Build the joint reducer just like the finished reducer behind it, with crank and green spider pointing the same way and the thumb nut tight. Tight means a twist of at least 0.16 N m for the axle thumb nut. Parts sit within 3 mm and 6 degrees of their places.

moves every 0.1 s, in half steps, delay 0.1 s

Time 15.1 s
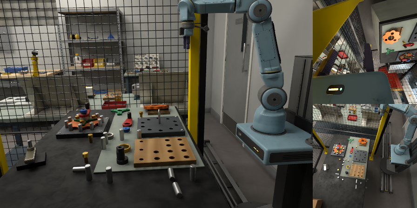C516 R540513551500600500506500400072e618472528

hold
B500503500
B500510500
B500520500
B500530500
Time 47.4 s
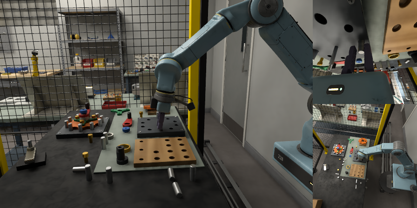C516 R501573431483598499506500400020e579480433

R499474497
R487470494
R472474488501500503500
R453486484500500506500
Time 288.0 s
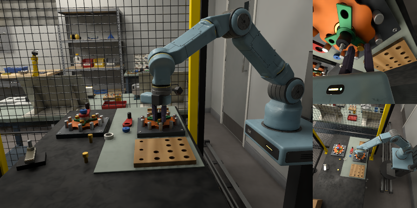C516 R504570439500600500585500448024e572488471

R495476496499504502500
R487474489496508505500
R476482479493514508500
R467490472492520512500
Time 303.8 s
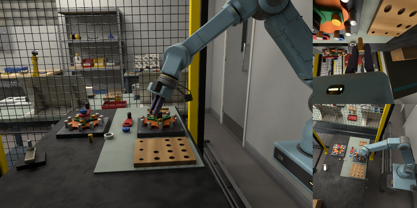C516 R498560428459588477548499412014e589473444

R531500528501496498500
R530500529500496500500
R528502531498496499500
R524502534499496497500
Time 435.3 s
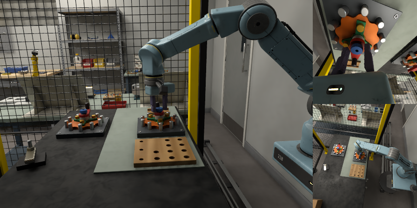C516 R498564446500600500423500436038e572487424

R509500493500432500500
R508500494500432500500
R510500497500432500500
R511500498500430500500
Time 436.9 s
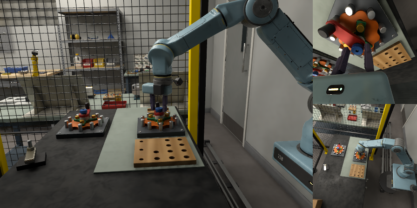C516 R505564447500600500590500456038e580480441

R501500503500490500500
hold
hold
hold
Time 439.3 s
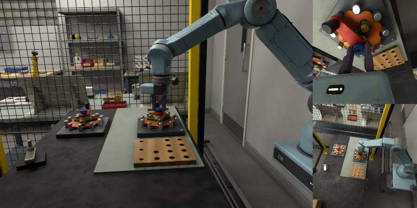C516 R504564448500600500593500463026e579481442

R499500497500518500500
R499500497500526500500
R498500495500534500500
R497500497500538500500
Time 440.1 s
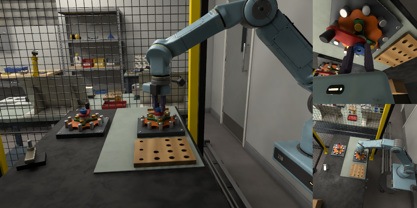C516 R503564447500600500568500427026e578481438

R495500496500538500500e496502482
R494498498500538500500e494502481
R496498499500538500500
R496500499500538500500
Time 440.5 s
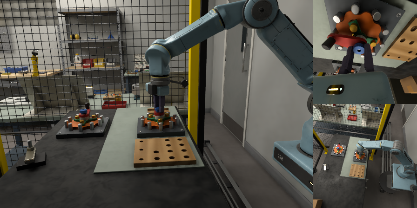C516 R503564446500600500544500410026e577482434

R496500499500536500500
R496500499500536500500
R494500500500538500500
R494500500500538500500
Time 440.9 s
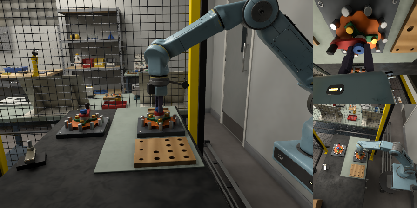C516 R502564446500600500518500402026e576483432

R496500501500538500500
R496500501500538500500
R496500501500538500500
R496500501500530500500
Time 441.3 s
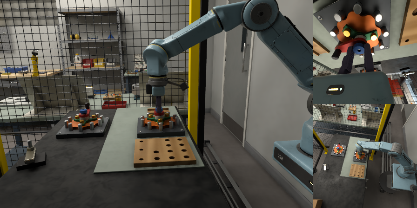C516 R501564446500600500489500401025e575484430

R497500501500522500500
R500500500500512500500
R500500500500506500500
hold
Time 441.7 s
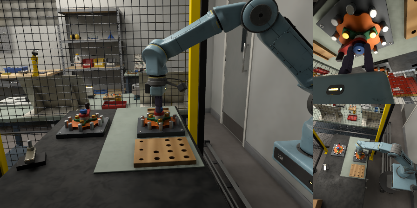C516 R500564446500600500477500403025e575484429

hold
hold
R500500500500504500500
R500500500500508500500
R499500502500514500500
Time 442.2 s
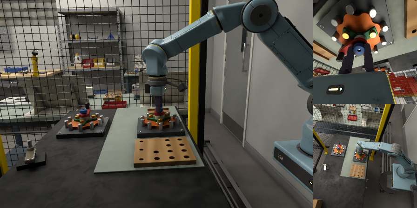C516 R500564446500600500475500403025e575484429

R497500501500518500500
R497500501500518500500
R497500501500518500500
R497500501500520500500
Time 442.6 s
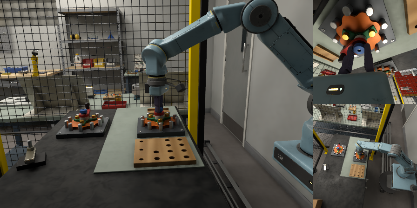C516 R500564446500600500464500407025e574485428

R498500499500520500500
R500500500500518500500
R500500500500518500500
R499500502500520500500
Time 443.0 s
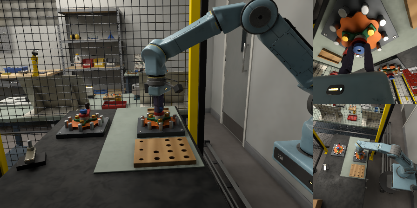C516 R500564446500600500453500412025e574485427

R497500501500518500500
R497500501500514500500
R499500502500512500500
hold
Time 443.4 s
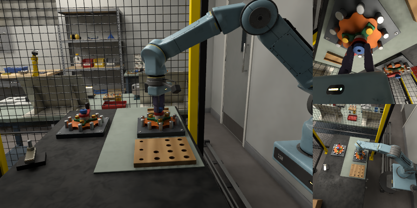C516 R499564447500600500443500418026e573485426

hold
hold
R500500500500506500500
R499500502500512500500
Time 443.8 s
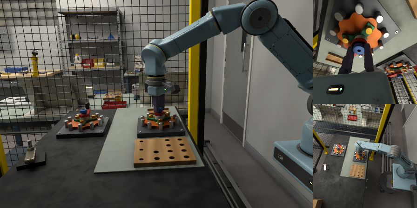C516 R499564447500600500442500419026e573486426

R499500502500518500500
R499500502500520500500
R499500502500522500500
R499498504500522500500
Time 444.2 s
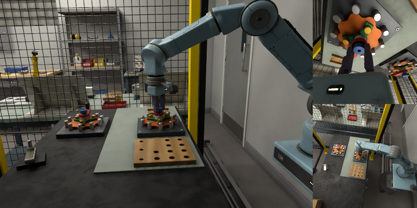C516 R499564447500600500432500427026e573486425

R499498504500522500500
R499498504502522501500
R499500504502522501500
R499500504500522500500
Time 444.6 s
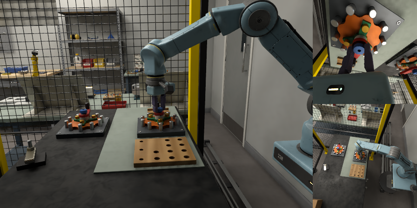C516 R499564447500600500421500439025e572487424

R499500504500524500500
R499500504500524500500
R501500503500524500500
R501500503501524498500
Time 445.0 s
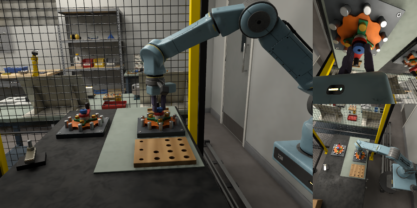C516 R498564448499600500412499452025e572487423

R501500503501522498500
R501500503500522500500
R501500503500518500500
R501500503500514500500
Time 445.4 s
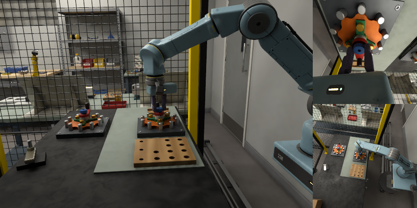C516 R498564448500600500406500466026e571488422

hold
R501500503
hold
hold
R501500503500502500514
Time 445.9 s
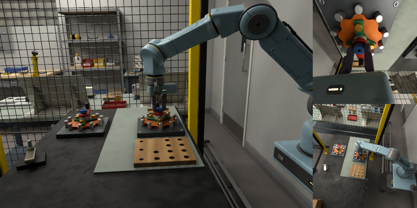C516 R498564448500600500405500470025e571488421

R501500503500500500512
hold
hold
hold
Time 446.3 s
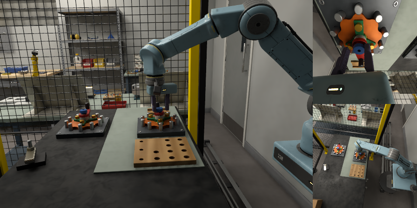C516 R498564448500600500404500471038e571488422

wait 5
R500500500
R496500499
R496496499
R496490499
R500482500
R502474501500500500504
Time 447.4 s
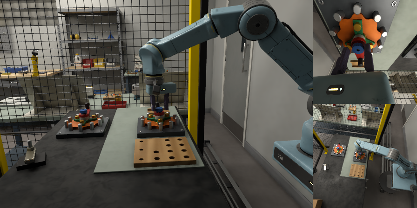C516 R497562448500600500404500470038e571488422

R504464501500496500500
R510460501500490500503
R520468503500480500500
R530478506500472500504
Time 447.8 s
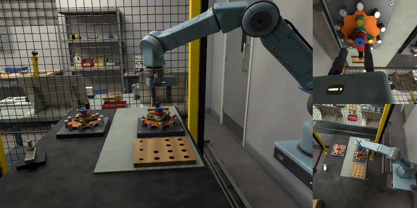C516 R499555448500600500406500465044e575484423

R533484507500468500500
R534484505500466500504
R534486505500466500500
R534490505501468498504
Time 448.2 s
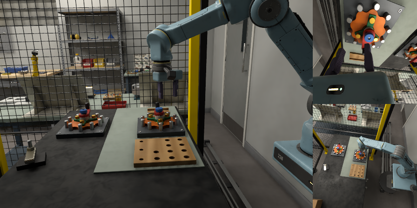C516 R506551450499600500417499444052e582478425

R535492508501468498500
R535490508500468500504
R538492507500468500500
R538494507500468500503
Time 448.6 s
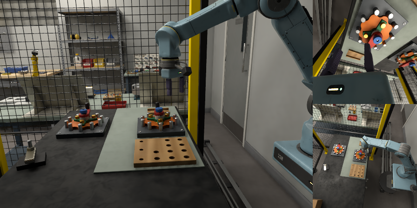C516 R514549451500600500433500425060e589473427

R538494507500468500500
R539492509500468500504
R539494509500468500500
R538494507500468500503
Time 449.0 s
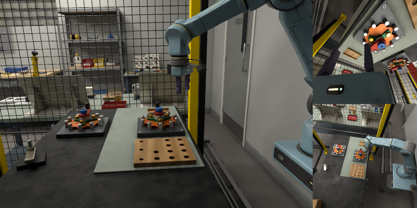C516 R522548453500600500454500411067e596468430

R534494505501472498500
R530496506501474498500
R526498505500478500500
R520498505500482500500
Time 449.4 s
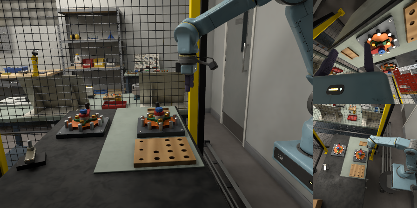C516 R529547454500600500473500404070e602465431

R514498503500488500500
R506498502500494500500
R504498501
hold
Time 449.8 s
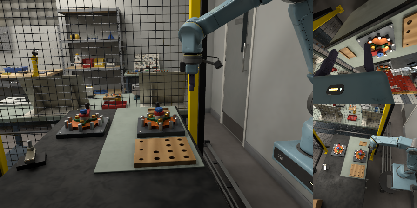C516 R532546455500600500481500402070e604464432

hold
hold
hold
hold
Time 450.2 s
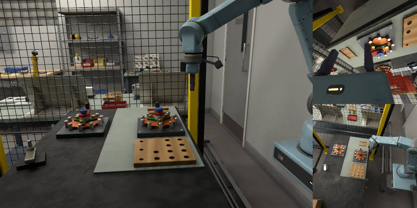C516 R532547455500600500481500402070e604464432

hold
hold
hold
hold
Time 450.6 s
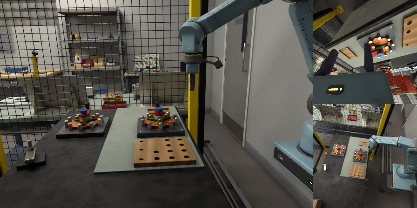C516 R532547455500600500481500402070e604464432

done
